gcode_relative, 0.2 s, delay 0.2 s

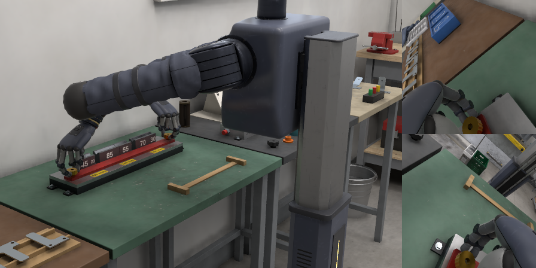R 541 -228 58, 0 0 -100, -100 9 0, 22, tips 14 28 124, 24 65 125, 6 65 124, -10 40 64, -21 39 57. L 565 200 58, 0 0 -100, -8 -100 0, 22, tips 15 -28 124, 24 -66 125, 6 -66 124, -10 -41 63, -21 -39 57. Base. Camera -629 1330 689, 53 -79 -31, -83 -56 1

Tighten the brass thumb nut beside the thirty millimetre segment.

T1 G91 G1 X0.0 Y0.0 Z0.0 A-0.1 B0.0 C-23.5 S7.4
T1 M100 (thumb) 0.3 -1.0 0.1
T1 M100 (ring) 0.0 0.0 -1.8
T2 G91 G1 X0.4 Y-0.8 Z-0.2 A-0.1 B-0.3 C-23.2 S7.3
T2 M100 (middle) -0.3 -1.5 0.8
T2 M100 (ring) 0.0 -0.1 -1.7
T2 M100 (little) -0.4 1.1 -0.9
